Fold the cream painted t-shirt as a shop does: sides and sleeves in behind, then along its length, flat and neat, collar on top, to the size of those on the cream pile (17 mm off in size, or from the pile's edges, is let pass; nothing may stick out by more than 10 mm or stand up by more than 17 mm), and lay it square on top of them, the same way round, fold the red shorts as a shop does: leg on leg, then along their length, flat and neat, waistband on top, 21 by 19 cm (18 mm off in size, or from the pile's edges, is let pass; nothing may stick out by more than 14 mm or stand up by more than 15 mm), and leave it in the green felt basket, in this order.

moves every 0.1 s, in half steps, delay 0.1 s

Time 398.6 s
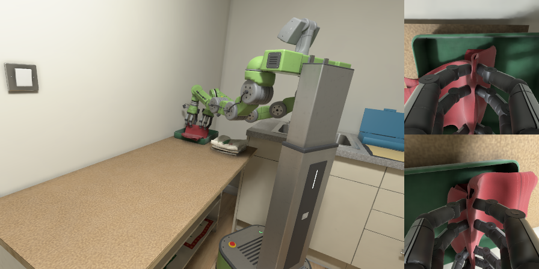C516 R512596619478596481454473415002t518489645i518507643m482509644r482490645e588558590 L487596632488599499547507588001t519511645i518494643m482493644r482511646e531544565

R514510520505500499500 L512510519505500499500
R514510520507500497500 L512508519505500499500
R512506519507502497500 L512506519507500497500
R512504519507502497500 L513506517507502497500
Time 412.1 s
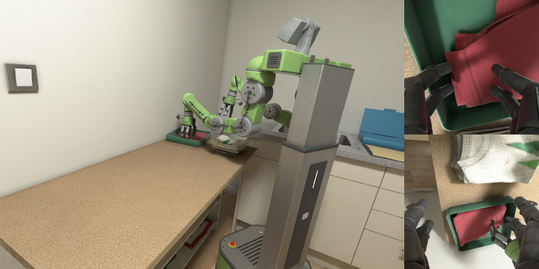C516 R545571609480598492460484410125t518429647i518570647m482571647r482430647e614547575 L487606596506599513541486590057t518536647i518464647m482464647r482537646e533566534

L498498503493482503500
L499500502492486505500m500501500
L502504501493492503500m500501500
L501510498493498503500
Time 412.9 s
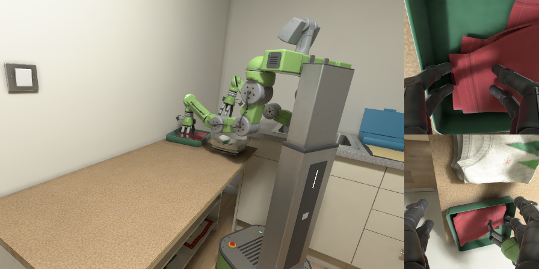C516 R545571609480598492460484410125t518429647i518570647m482571647r482430647e614547575 L486608596502600506532493594056t518536647i518464647m482464647r482537646e533566536

hold
L501502498
L501506498
L503508499
L503510499
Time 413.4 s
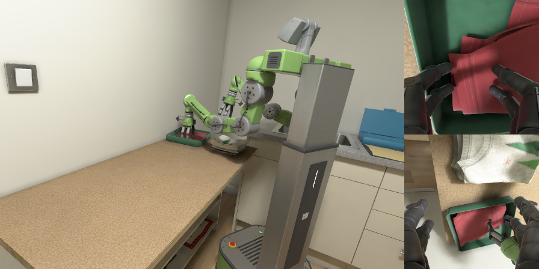C516 R545571609480598492460484410125t518429647i518570647m482571647r482430647e614547575 L486609596502600506532493594056t518536647i518464647m482464647r482537646e533567536

L503508499
L502506497m500499500
hold
L501502498i500500499
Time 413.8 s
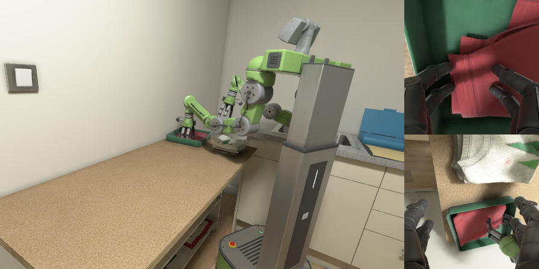C516 R545571609480598492460484410125t518429647i518570647m482571647r482430647e614547575 L486611596502600506533493594056t518536647i518464647m482465647r482537646e534568536

L501502498m500498500
L501504498i500499499
L501504498i500499500
L501504498
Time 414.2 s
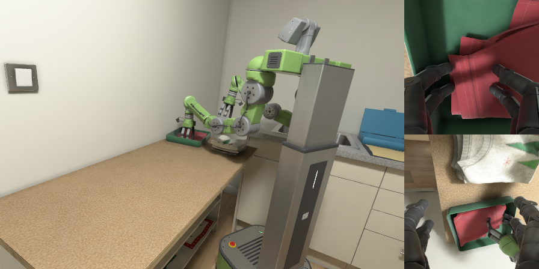C516 R546571609479598492460484410125t518429647i518570647m482571647r482430647e614547575 L486611597502600506532494594056t518536647i518465646m482464646r482537646e534568536

Li500498500
L502506497
Li500498501m500498501
R501500498
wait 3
L501508498
hold
hold
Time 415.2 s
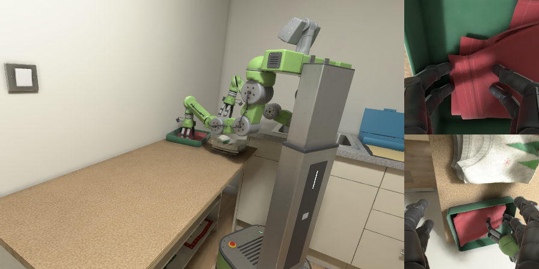C516 R546571609479598492460484410125t518429647i518570647m482571647r482430647e614547575 L486612597502600506532494594056t518536647i518464647m482464647r482536646e534568536

Lm500497500r500499501
Lt500496499i500506499m500506499r500494499
L503508499503498499500t500485497i500521496m500521496r500480496
L503508502t500476493i500534489m500534489r500467489
Lt500474492i500536487m500537487r500464487
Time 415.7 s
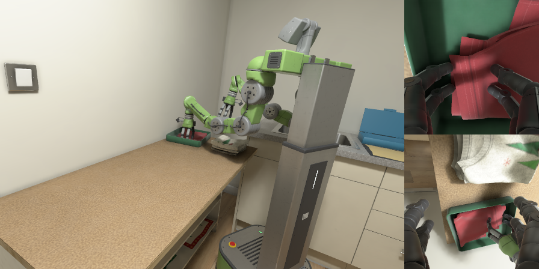C516 R545571609479598492460484410125t518429647i518570647m482571647r482430647e614547575 L486612597502600506532494595047t518531646i518469646m482469646r482531646e534568536

L503502502t500481495i500524491m500525491r500474491
L505502503503500499500t500493500i500506501m500508500r500491499
L504502505t500497501i500502502m500504501r500495501
L504504505t500504502i500494503m500495503r500504502
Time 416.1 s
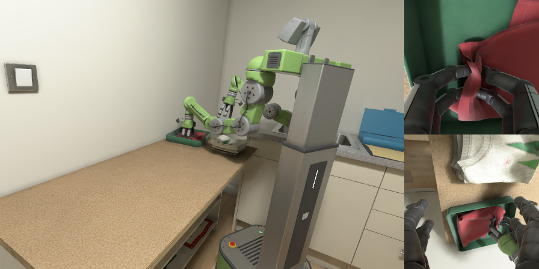C516 R545571609480598492460484410125t518429647i518570647m482571647r482430647e614547575 L486612598502600508531492595004t518512642i518492641m482491641r482510641e534569536

L504504505501500498500t500510503i500486504m500487504r500512504
L506506506t500512504i500484505m500485505r500515505
L504506505503500499500t500509503m500488504r500512504
L505506503t500507503i500490504m500492503r500510504
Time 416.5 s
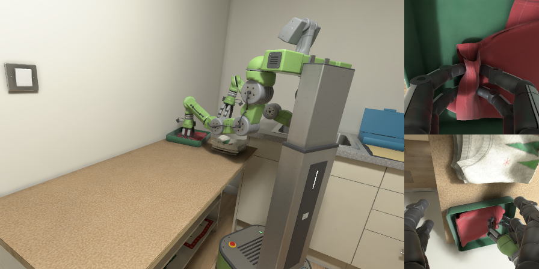C516 R545571609480598492460484410125t518429647i518570647m482571647r482430647e614547575 L487612599503600509531491595023t518521646i518482644m482480645r482518645e534569536

L504508500501500498500t500498500i500500501m500502500r500498500
L505510503502500497500t500488496i500514496m500515495r500484495
L505510503t500478491i500527488m500528488r500471487
L505508503504500498500t500476489i500532484m500533484r500467483
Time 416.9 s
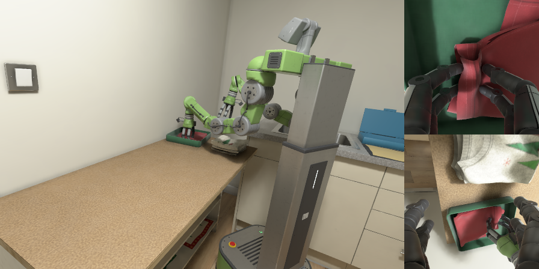C516 R545571609479598492460484410125t518429647i518570647m482571647r482430647e614547575 L487612600504599510531489594015t518517645i518486644m482485644r482515644e533569537

L503504502t500482492i500524488r500472486
L504504500503500499500m500523488
L505506503503500499500i500524488m500524488
L505506503503500499500t500483492r500474487
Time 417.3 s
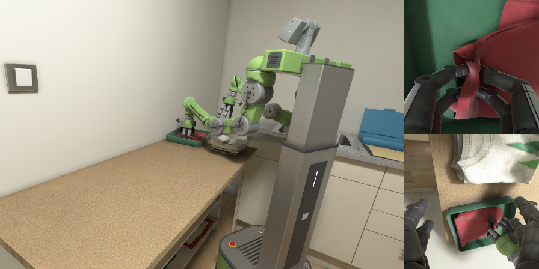C516 R545571609480598492460484410125t518429647i518570647m482571647r482430647e614547575 L487612601504599512531487594003t518511643i518491642m482491642r482510642e533570536

L506508506i500525487
L506508506m500526487r500474486
Li500526486
L505508503
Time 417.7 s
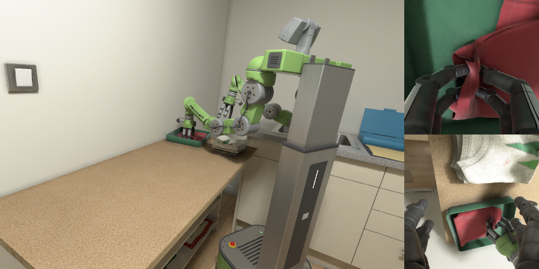C516 R545571608480598492460484410125t518429647i518570647m482571647r482430647e614547575 L487612601504599514531486594003t518510643i518491643m482490642r482509643e533570536

Lt500482491r500474486
L506506501
hold
Lm500527486
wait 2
L504502500
L504498500500502500500r500473485
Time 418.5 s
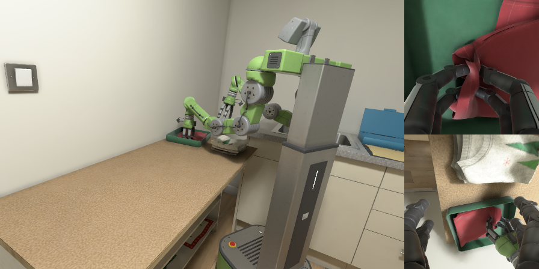C516 R545571609480598492460484410125t518429647i518570647m482571647r482430647e614547575 L488612602505599514531486594003t518510644i518491643m482490643r482509643e533570537

L503490502
L505478503m500527485
L505466503t500481491i500527485
L505458503
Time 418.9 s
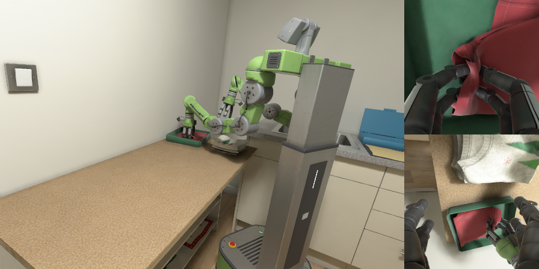C516 R545571609480598492460484410125t518429647i518570647m482571647r482430647e614547575 L488609602505599514532486594003t518511644i518492643m482490643r482509644e533569537

L506454509m500528485
L506452513497500501500r500472484
L508452517m500528484
L510454518497500501500t500480489i500528484m500528484r500471483
